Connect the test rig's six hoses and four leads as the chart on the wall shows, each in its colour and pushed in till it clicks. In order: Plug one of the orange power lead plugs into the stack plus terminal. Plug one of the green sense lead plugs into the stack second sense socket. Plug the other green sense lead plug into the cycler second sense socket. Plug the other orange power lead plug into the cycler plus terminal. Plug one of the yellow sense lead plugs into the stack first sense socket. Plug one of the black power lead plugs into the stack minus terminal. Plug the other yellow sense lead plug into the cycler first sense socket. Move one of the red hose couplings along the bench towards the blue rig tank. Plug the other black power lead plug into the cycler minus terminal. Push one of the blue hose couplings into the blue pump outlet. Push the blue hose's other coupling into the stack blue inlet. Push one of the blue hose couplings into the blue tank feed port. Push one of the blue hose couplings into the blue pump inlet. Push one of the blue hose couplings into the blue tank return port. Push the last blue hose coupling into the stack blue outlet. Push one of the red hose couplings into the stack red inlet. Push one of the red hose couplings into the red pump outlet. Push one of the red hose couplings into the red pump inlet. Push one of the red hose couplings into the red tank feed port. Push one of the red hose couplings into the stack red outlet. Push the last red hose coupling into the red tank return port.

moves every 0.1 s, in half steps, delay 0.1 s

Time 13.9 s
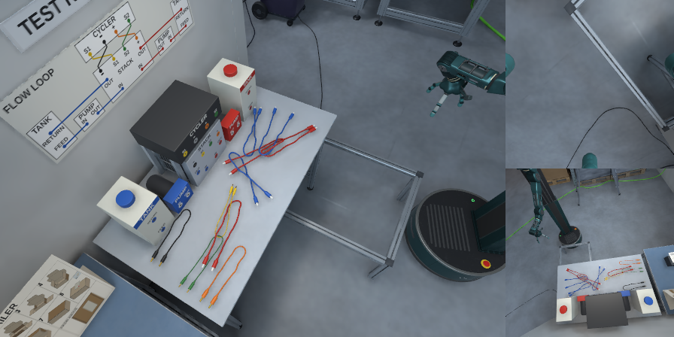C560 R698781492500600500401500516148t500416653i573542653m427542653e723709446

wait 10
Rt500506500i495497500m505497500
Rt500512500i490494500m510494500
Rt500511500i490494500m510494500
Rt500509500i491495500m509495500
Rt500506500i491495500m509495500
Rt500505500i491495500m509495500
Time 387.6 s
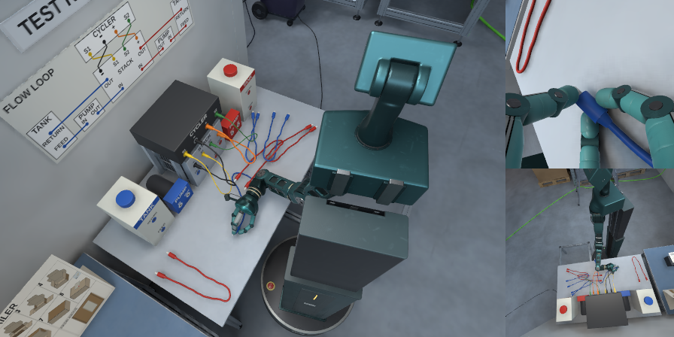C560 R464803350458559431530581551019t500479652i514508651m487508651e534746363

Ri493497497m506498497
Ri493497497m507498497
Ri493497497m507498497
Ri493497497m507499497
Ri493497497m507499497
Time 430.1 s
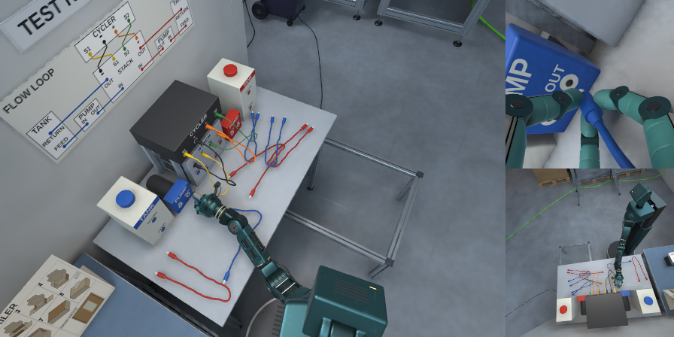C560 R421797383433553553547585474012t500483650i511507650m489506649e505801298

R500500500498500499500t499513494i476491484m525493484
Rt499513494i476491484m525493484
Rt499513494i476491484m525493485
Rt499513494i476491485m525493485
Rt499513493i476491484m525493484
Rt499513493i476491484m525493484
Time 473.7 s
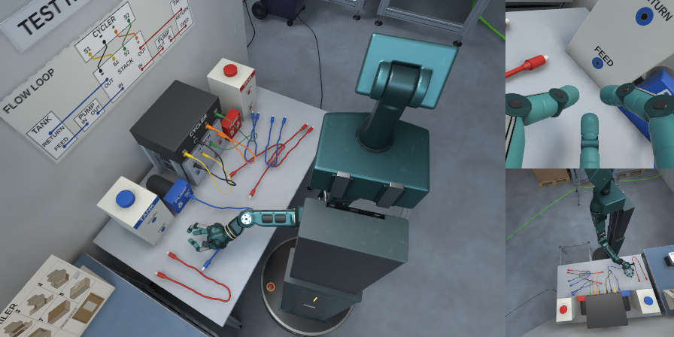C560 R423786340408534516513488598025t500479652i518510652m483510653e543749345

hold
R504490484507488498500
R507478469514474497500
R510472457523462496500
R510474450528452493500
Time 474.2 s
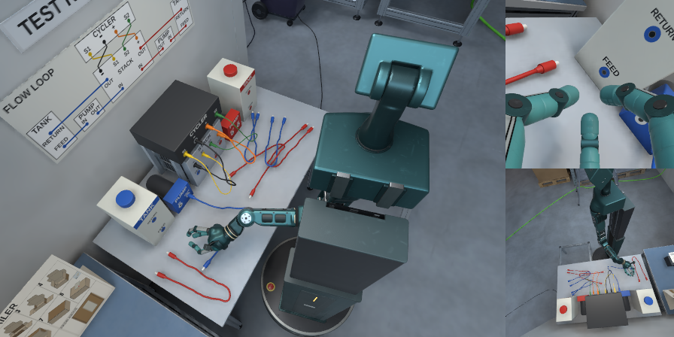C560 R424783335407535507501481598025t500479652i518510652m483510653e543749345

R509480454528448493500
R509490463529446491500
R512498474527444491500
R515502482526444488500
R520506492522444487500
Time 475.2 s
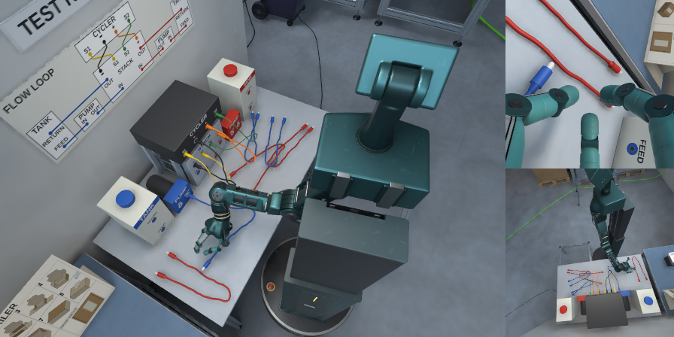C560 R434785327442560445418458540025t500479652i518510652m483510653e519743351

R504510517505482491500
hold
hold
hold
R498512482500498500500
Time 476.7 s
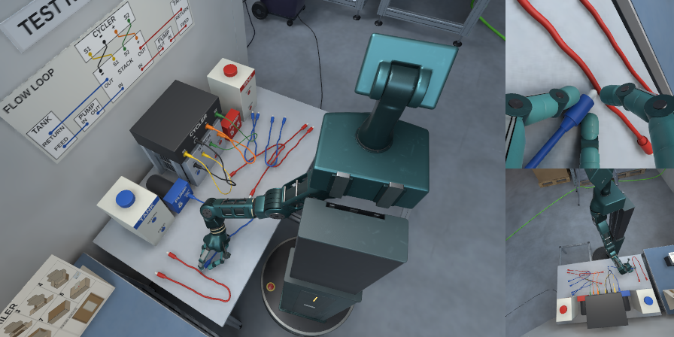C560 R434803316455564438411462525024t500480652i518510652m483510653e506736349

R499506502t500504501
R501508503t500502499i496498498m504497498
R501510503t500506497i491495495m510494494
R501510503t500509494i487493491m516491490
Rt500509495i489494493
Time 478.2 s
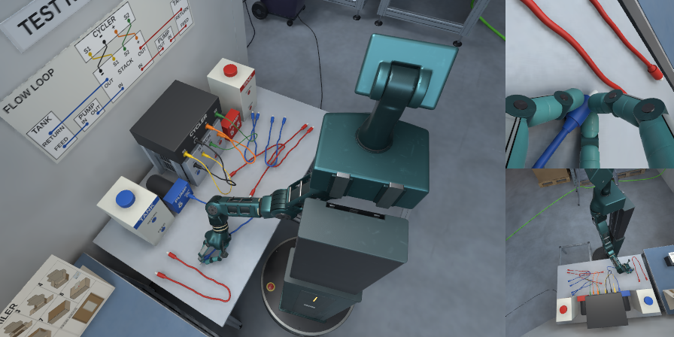C560 R432803322442564450419462544010t500484651i506504648m486508652e511739350

R488500538500562500500m515489491
R486500537500562500500m515489491
R487500536500562500500m515489491
R488500532499554502500m515488491
R490500526499542502500t500508496i496498497m512491493
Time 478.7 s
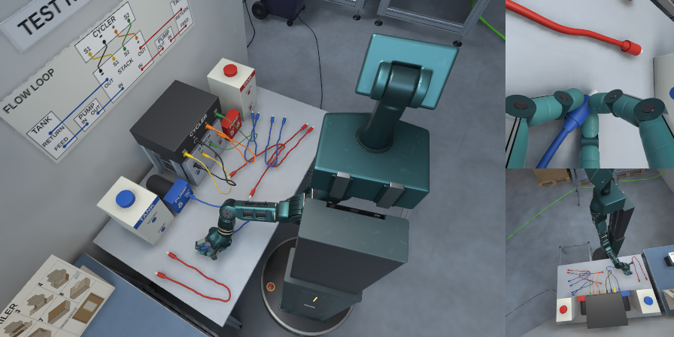C560 R428803333425565488454462580010t500484651i506504648m486508652e526746348

R493498514500524500500t500503499i499499499m504497498
R494496504t500499500i501500500m499500500
Rt500499500i501501500m499501500
R498496499t500498499i502501500m499501499
R500480500t500498499i503501500m499501499
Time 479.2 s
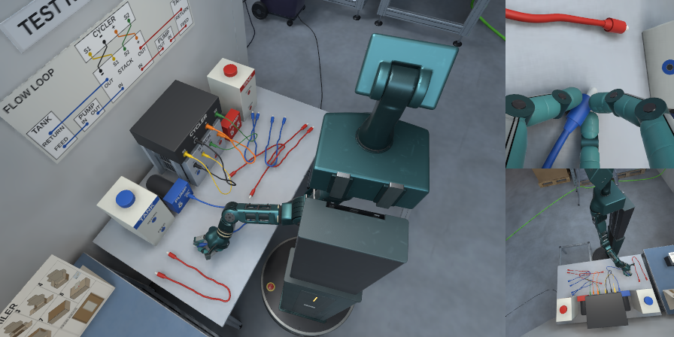C560 R426803336424565499467462586013t500482652i507504648m484509653e529746346

R502464501t500498499m498501499
R502460501t500499500
R500464500t500499500
R498478499t500500501i505503502
R498492499t500499501i507504503m500500501
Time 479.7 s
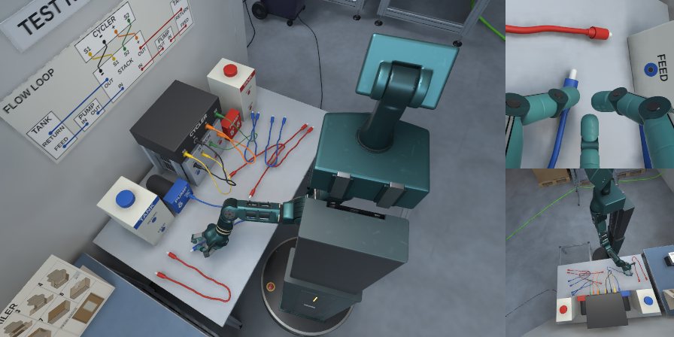C560 R426794336424565499467462586018t500480651i510506648m482510651e530747346

Rt500499501i507504503m499500501
Ri505503502
R501496503t500498500i504502501m499501500
R501482513502502490500i503502501
R503466527501504479500t500499501
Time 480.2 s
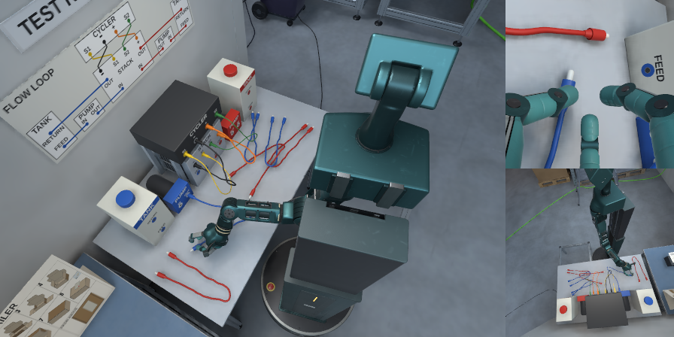C560 R426794336424565499466462586027t500478652i518510652m481511652e530747346

R502450541501506468500
R504444546499506463500
R504448542500506466500
R503462533501506475500
R502480518501504485500
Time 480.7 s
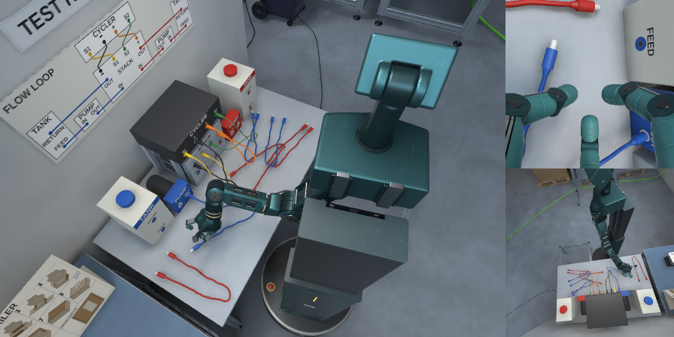C560 R427782346444583502462472588029t500477653i519511652m480511652e518742350

R502492507
hold
R500500500
hold
B503500507
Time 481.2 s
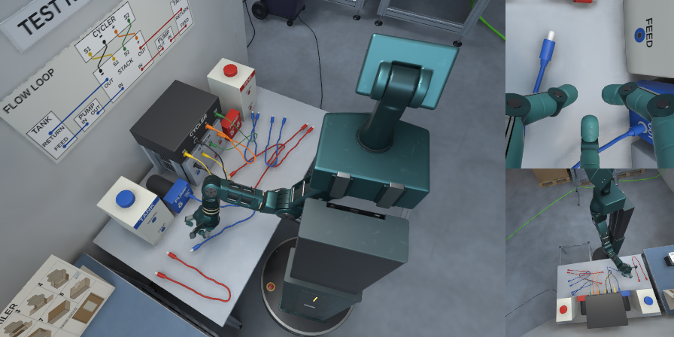C560 R428780348448585503462473588029t500477653i519511652m480511652e515741351

B507500519
R500500500 B512500533
B516501545
R500500500 B520501556
B524501565
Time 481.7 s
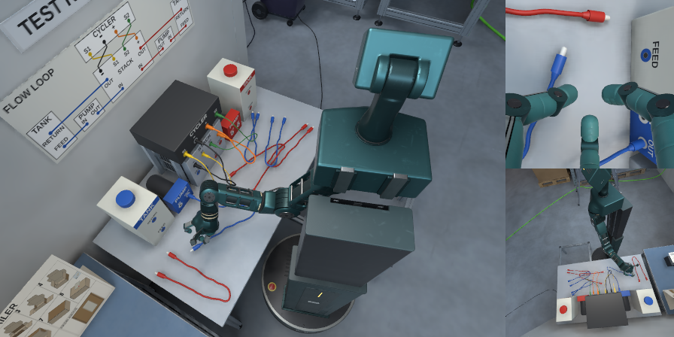C560 R427780340448585498452473584029t500477653i519511652m480511652e514741352

B526502572
B527502577
R500500500 B528502578
B528502576
B527502574
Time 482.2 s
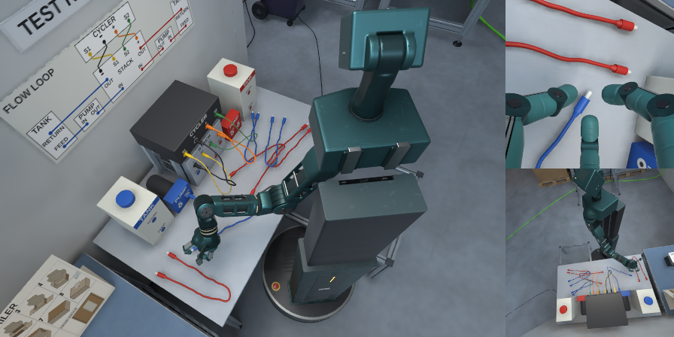C560 R430780321450585484432473568029t500477653i519511652m480511652e510741356

B525502568
B522501559
B518501549
R500500500 B514501539
B509501527
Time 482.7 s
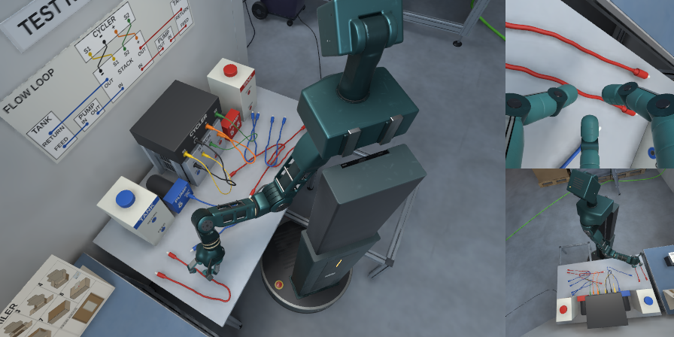C560 R435780307455585473418473551029t500477653i519511652m480511652e505741358

R500500500 B504500512
R500500500
hold
hold
hold
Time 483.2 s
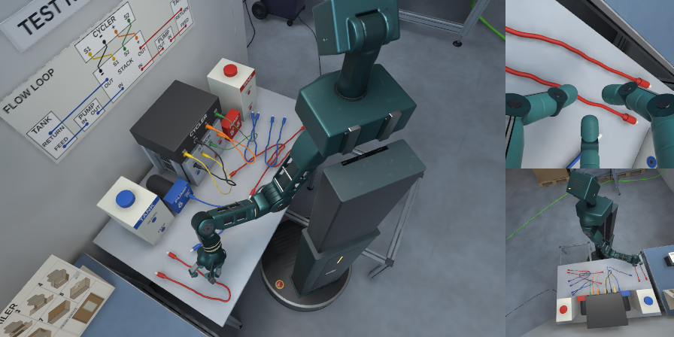C560 R436780304456585472417473548029t500477653i519511652m480511652e504741358

R491504518502502494500
R482508538505502491500
R470512557509504486500
R463516570511506481500
R459518581512506479500
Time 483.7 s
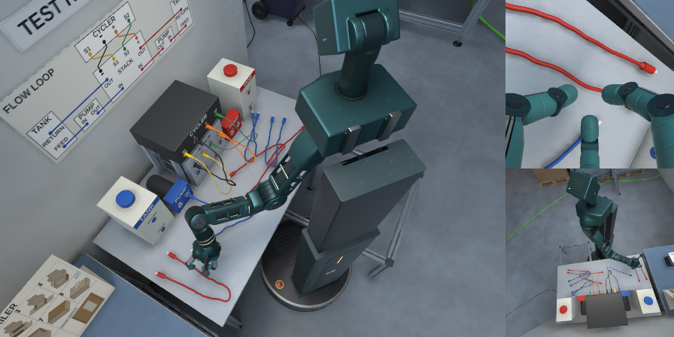C560 R432782313462590477416477549029t500477653i519511652m480511652e500739360

R458518585512506479500
R461518582512506479500
R465516572511506481500
R473512554509504486500
R482508538506502489500
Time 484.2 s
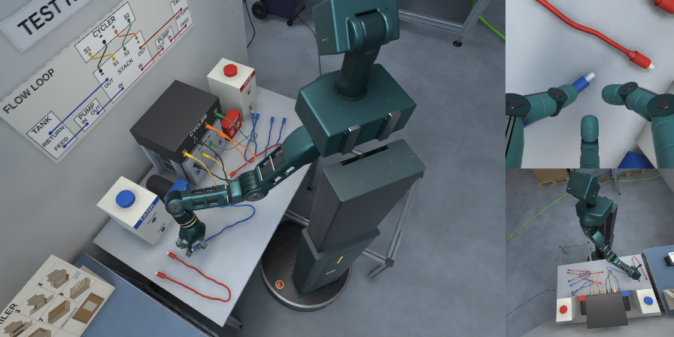C560 R422787334478597488415488552029t500477653i519511652m480511652e485730364

R490504520
hold
hold
hold
R505514493502496501500
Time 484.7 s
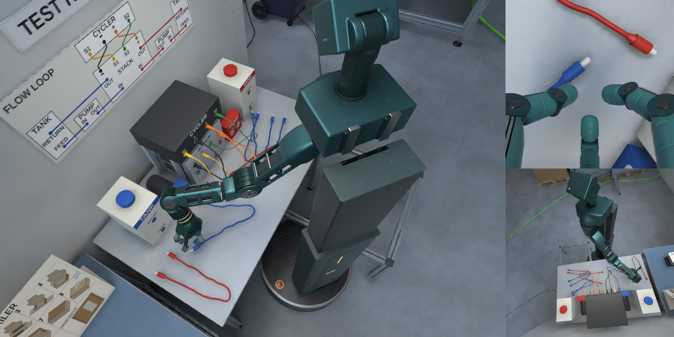C560 R420788338482598489415490552029t500477653i519511652m480511652e481726365

R507530488502490501500
R510542485500486500500
R508546484500486500500
R507544488500488500500
R505538491500492500500
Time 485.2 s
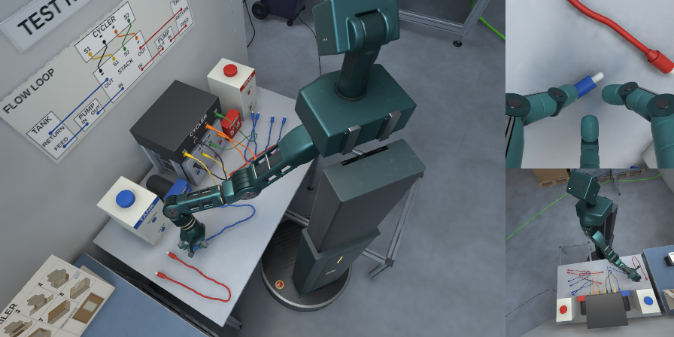C560 R422797334483598489411489543029t500477653i519511652m480511652e480725363

R503534497
R500528500
R500516500
Rt500504499m502499500
R505506504500500500500t500506500i499500500m504498500
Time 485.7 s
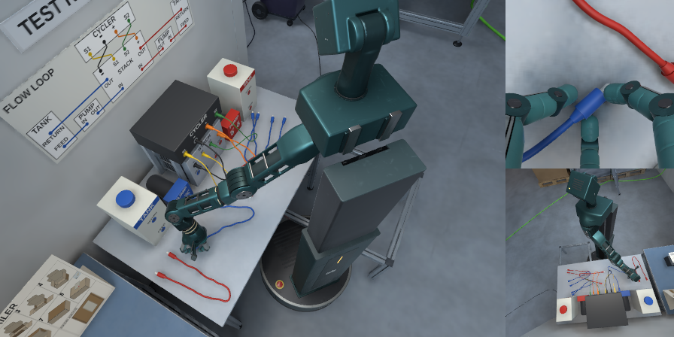C560 R422803333482598488410489541030t500478653i521512653m480511652e476721362

R507506505499500502500
R507508505497500501500t500505500m504498500
R507508505497502501500i499500500m504498500
Rt500502499i497498499m502499499
Rt500504498i492495497m506497497
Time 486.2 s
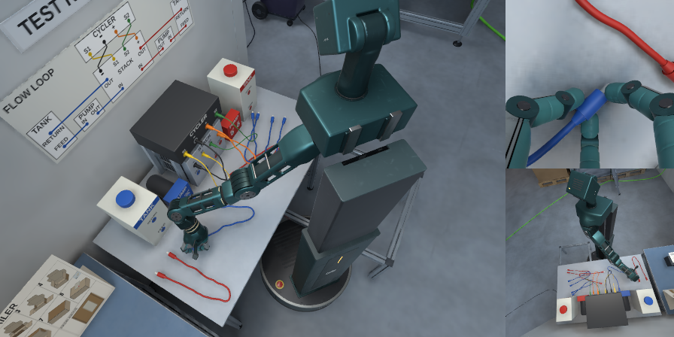C560 R423803334480597486410488542023t500485652i522513653m485509653e479724363

Rt500506497i490494496m507496496
R503506503500500500500
R505506504495500509500
R507506505489500517500t500505498
R509504505481500527500
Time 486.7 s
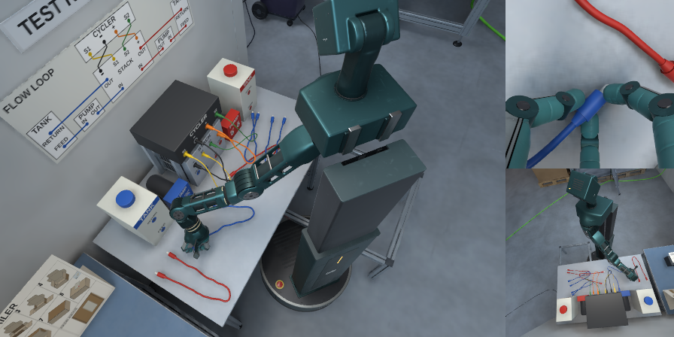C560 R423804334476596483410485542020t500486651i521512652m485509652e481727364

R509506505474500535500
R509506505473500539500
R509506505473500539500
R507506505473500539500
R507506505473500537500
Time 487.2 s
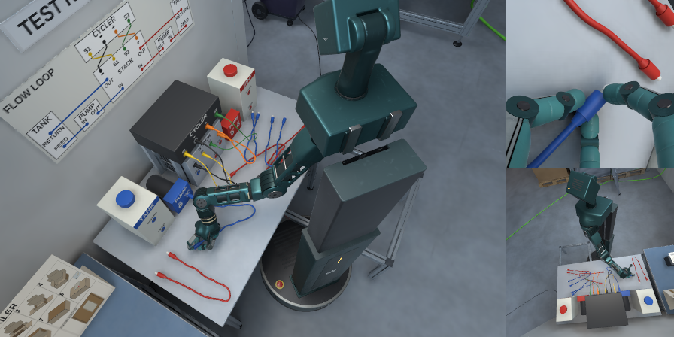C560 R424803335448577463418468547020t500486651i521512652m485508652e502741371

R505506504478500530500
R503504503485500522500
hold
R502502501497500503500
hold
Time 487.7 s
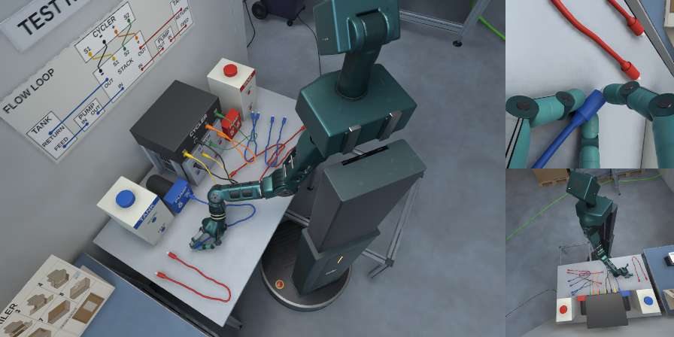C560 R424803335435559453425459552020t500486652i520512652m486508651e512746375

hold
Rt500504498i493496497m505497498
Rt500503499i495497498m503498499
R500502500499500502500t500502499i496497498m502499499
R502504501497500503500t500501500m501499500
R502504501496500505500i497498499m501499500
R502504501496500505500i501500500
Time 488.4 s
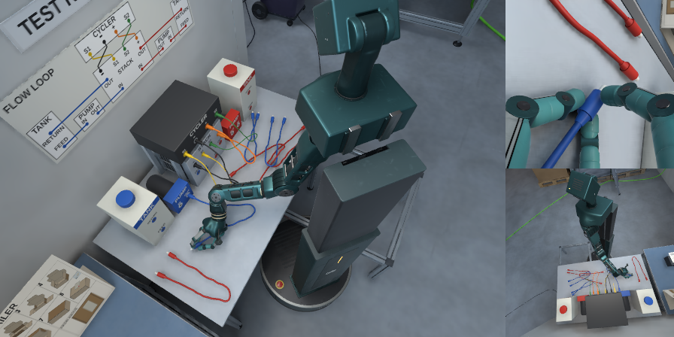C560 R424803335434557452426459553018t500486652i518510651m486508651e513746375

R500504500496500505500m500499500
R500504500496502505500i501500500m500499500
Rm499500500
Rm499500500
R501502498m499500500
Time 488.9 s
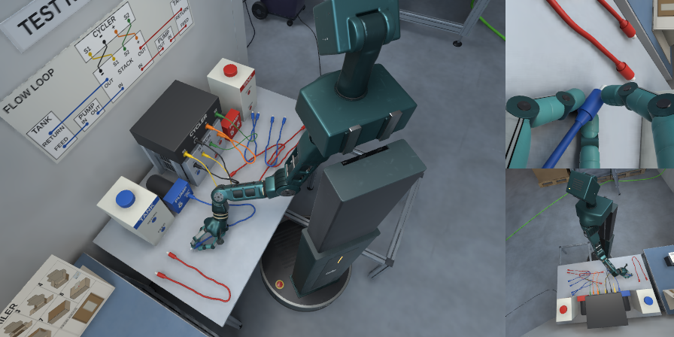C560 R424803335431553451428457555018t500486652i519511651m486508651e515746375

Rm499500501
Rm499500501
Rm499500501
Rm499500500
Rm499500500
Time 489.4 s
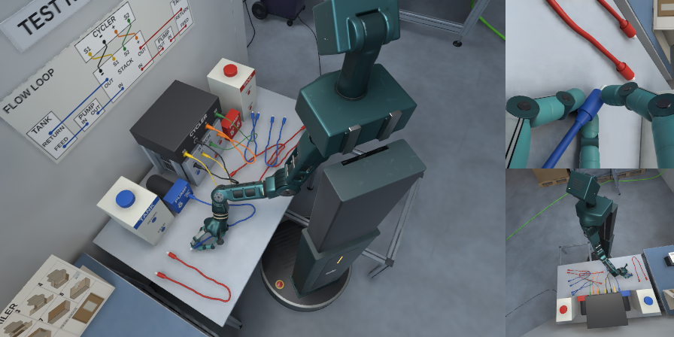C560 R424803335431553451428457555019t500486652i519511651m486508652e515746375

Rm499500500
hold
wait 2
R502478501t500502499i498499500m501498500
R503454503t500509496i490494496m509494496
R510440514502510501500t500515492i482489490m518489489
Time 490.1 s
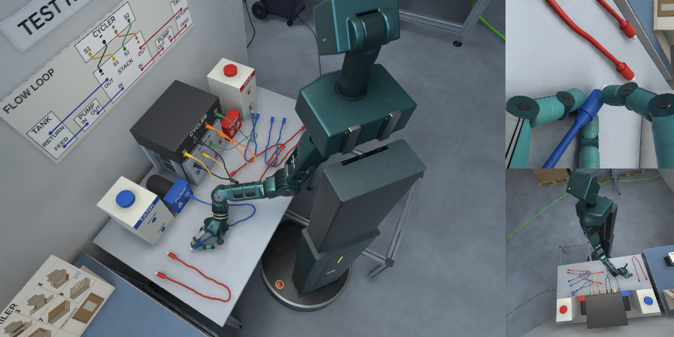C560 R425802335431553451428457554019t500486652i519511651m485509652e516747375

R524442528506524502500t500513493i485491492m516490491
R544464548509540503500t500513493i485491491m516490490
R557484564512554502500t500514491i482490489m518489488
R564496575515562501500t500516490i480488487m520487486
R563498577516564502500t500517490i479488486m521487485
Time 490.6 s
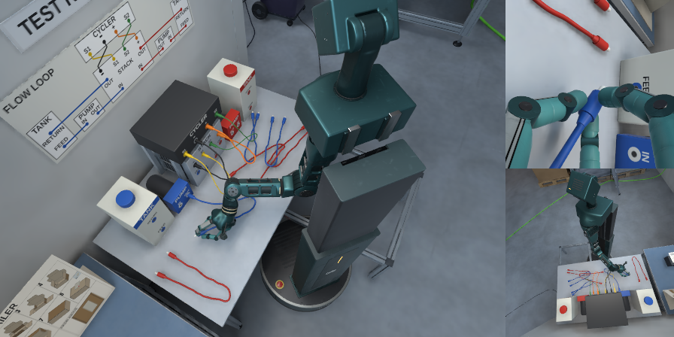C560 R432791345421555474445452569013t500488651i516509651m487507651e534750376

R563500579517564500500m521487486
R561498578516564497500m521487486
R559498577514564497500
R554498578513562494500
R538502580511552493500
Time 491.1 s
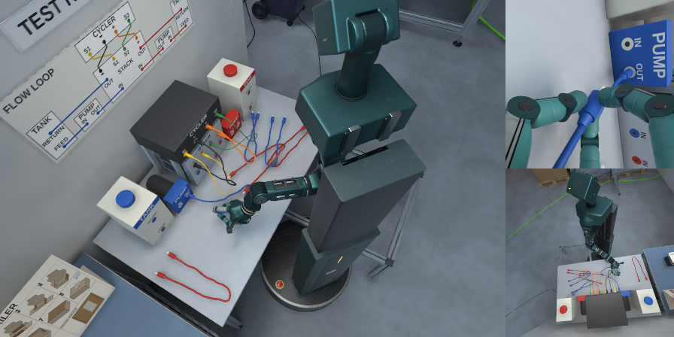C560 R448791368422556529488442580013t500488650i516509650m488507650e555748380

R517506585508538495500
R490512590503522497500t500514492i481489488m518488489
R470514591501510498500t500512494i484491491m517490490
R461514592t500511494i486492492m515491491
R460512590t500514493i483490490m518490489
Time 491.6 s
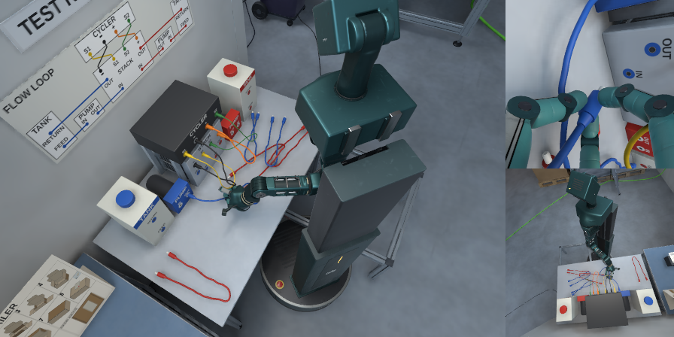C560 R451792391437556553509438578013t500488650i516509651m487507650e555748377

R461512582t500516491i481489488m520488487
R464512574t500518490i478487486m523487485
R469512561t500512493i485491491m516491490
R475510544t500512494i485492492m516491491
R485504522
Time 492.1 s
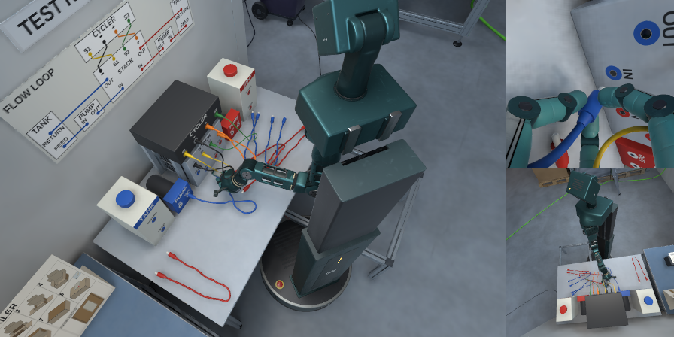C560 R441796411437556553509437577013t500488651i516509651m488507650e542750375

R495500509500500500500
hold
hold
R492506505500496504500
R483512511502492511500
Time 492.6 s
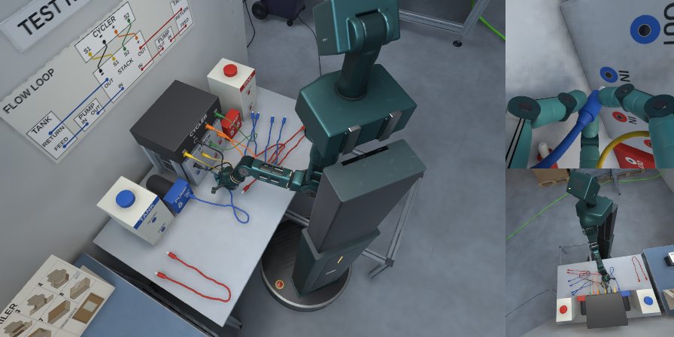C560 R439796414437556554510437577013t500488651i516509651m488507650e540750376

R482510515503492510500
R485504512500496504500
R486500508499498502500
R489500507
R489500507
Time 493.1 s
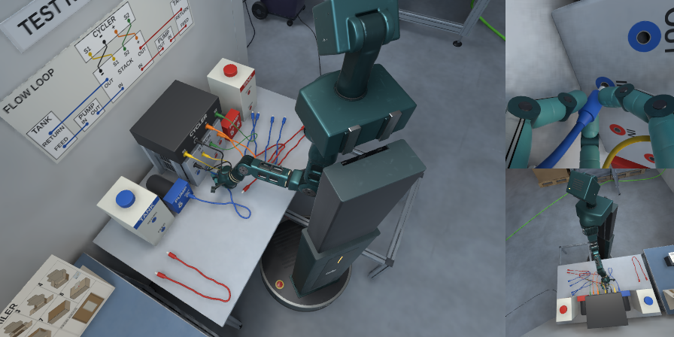C560 R435798417431551551510436576013t500488651i516509651m488507650e538750376

R487500506
hold
Rt500514492i483490490m518489489
Rt500516491i480489488m521488487
Rt500518490i478487486m523487485
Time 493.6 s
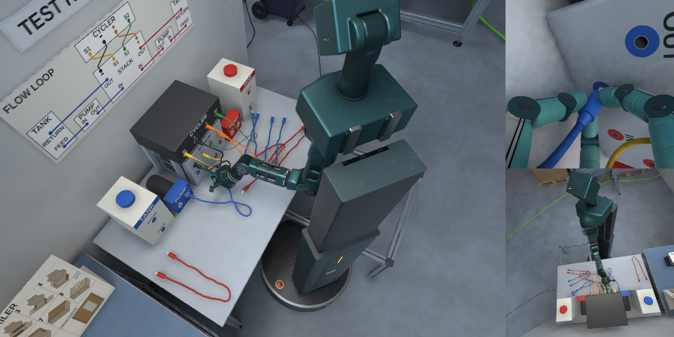C560 R434798417431551551510436576013t500488651i516509651m488507650e536750377

R497500503500500500500t500521487i474485482m526485481
R497502503504498506500t500524485i472484479m529483477
R497502503506496513500i471483478m530483477
R497502501509494521500t500524485
R497500501511492523500
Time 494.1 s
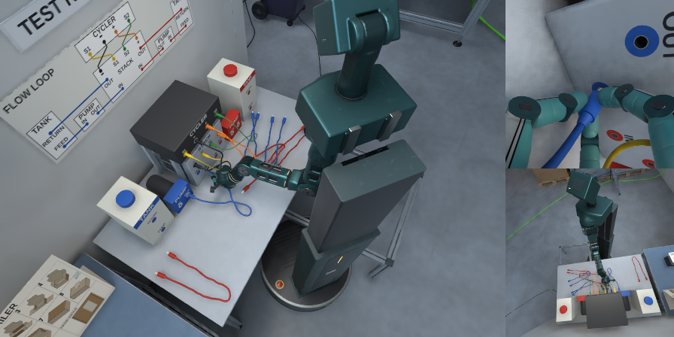C560 R433798417428546552512435575012t500489651i515509651m488507650e538750377

R497498501509492521500
R497496501509494516500
R490494503
R485492507
R479492511
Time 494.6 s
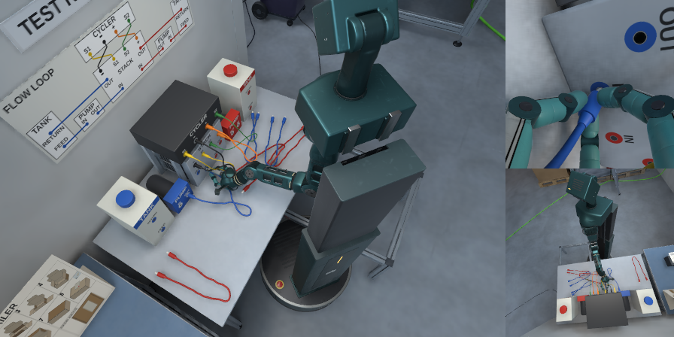C560 R433799418420532551518432571012t500489651i515509651m488507650e541750375

R474492514
R474494514
R471494515
R471494515501500503500
hold
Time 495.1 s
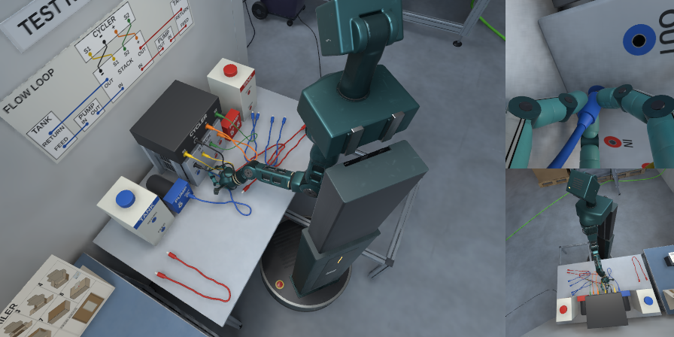C560 R432799418420532551518432571011t500489650i514508650m488507650e539750376

hold
hold
R486498508
R497500501500500500500
R498500499t500516490i479488486m521488486
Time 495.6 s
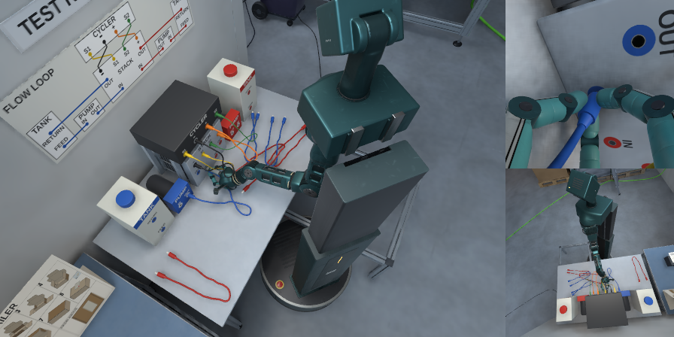C560 R432799418420531551519432571011t500489651i514508650m488507649e539750376

Rt500501498i493496497m505497497
R497500501t500490502i504502502m493504503
R497502501t500489502i506503502m492505503
Rt500489502i507504502m491505503
Rt500492501i505503502m495503501
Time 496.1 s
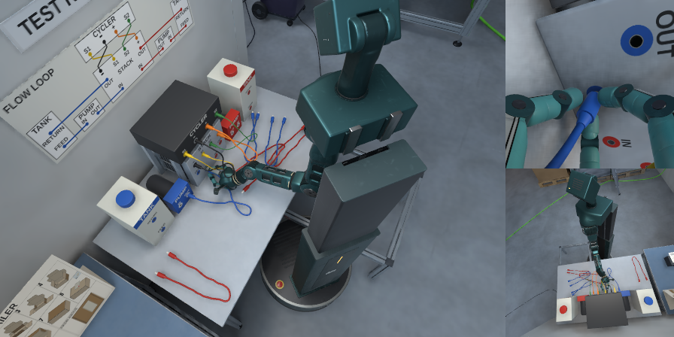C560 R432798418420531551519432571022t500481652i517510651m484509651e539750376

Ri503502501m499501500
R503498499499500497500
R503496497497504490500t500501500
R507496494497510486500
R505496498497508490500t500502500
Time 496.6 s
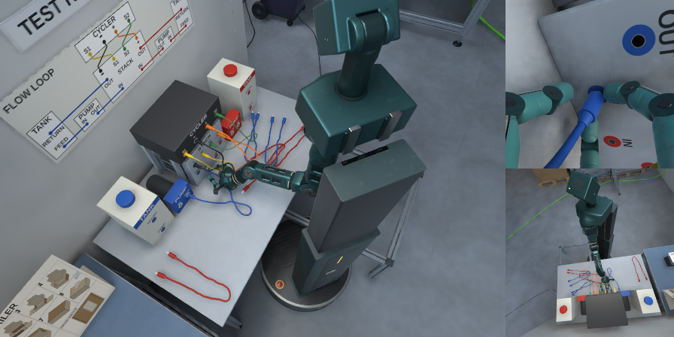C560 R432799418421534552517432571034t500473653i521512653m480512652e539750376

R503498499t500502500
Rt500502500i499500500
Rt500502500
hold
Ri499499500
hold
Ri499499500
hold
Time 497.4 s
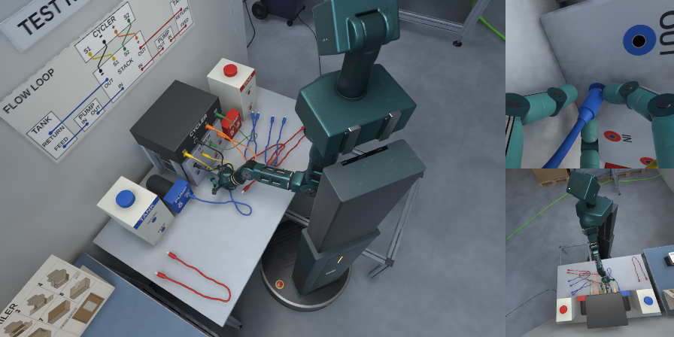C560 R433798418425537554517432571030t500477653i520512653m480512652e540750376

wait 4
R500496500501500498500
R501494498
Ri500500499
hold
hold
Rt500506500i496498500m504498500
Ri497498501
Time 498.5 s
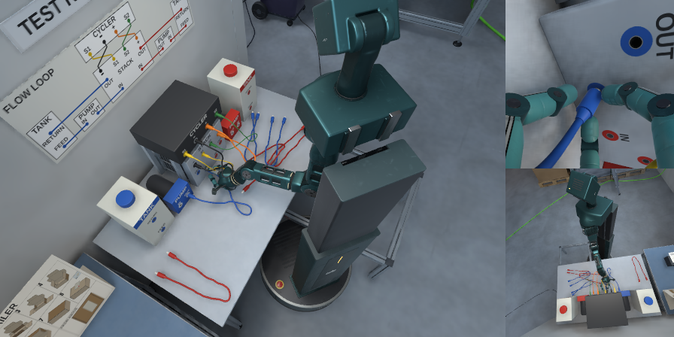C560 R433797417425538554517432571029t500477653i519511652m480512652e540750376

Rt500506500m504498500
Rt500506500i496498500m504497500
Rt500506500i495497500m504498500
Rt500500499i495497500m504497500
Ri499500500m505497500
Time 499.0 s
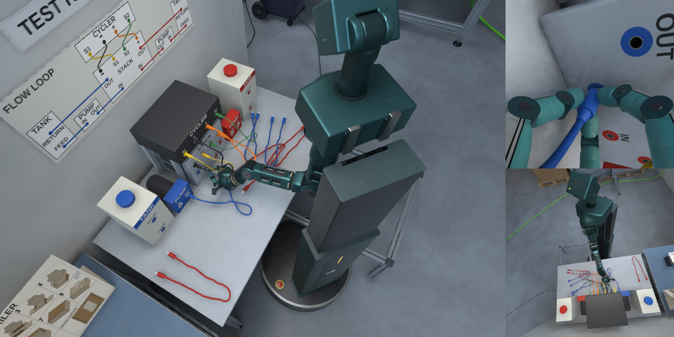C560 R433797417425538554517432571016t500485654i514508653m485509653e540750376

Rt500511495i490494494m510494494
Rt500520491i480489487m519489487
Rt500520491i480488487m520489487
Rt500518491i481489488m518489488
hold
